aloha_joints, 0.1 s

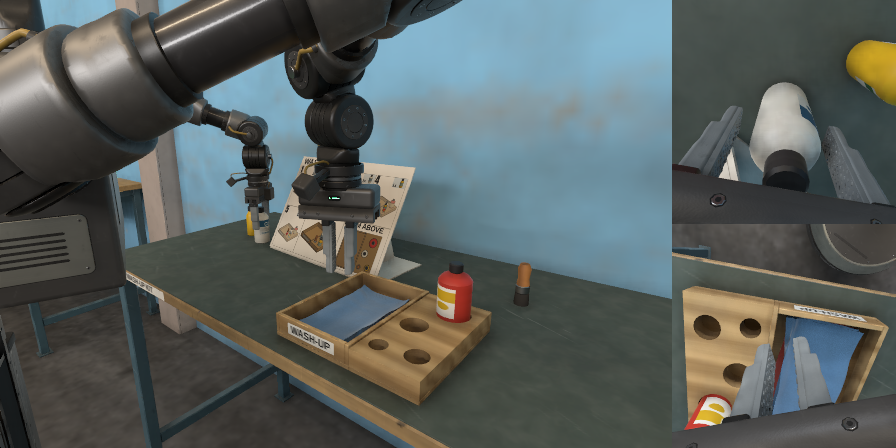R joints 118 30 -110 129 -70 15 142, 418 -199 178, 0 0 -100, -71 71 0, 18. L joints 109 57 -130 89 -67 11 80, 506 511 64, 0 0 -100, 65 76 0, 68. Torso joints 752. Base. Camera 153 -710 401, 44 86 -27, 89 -46 -2
[1.905, 0.996, -2.264, 1.550, -1.162, 0.185, 1.398, 0.62, 2.060, 0.525, -1.927, 2.254, -1.228, 0.266, 2.482, 0.16, 0.752, 0.000, 0.000, 0.000]

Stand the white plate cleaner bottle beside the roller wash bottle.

[1.905, 0.996, -2.264, 1.550, -1.162, 0.185, 1.398, 0.58, 2.060, 0.525, -1.927, 2.254, -1.228, 0.266, 2.482, 0.16, 0.752, 0.000, 0.000, 0.000]
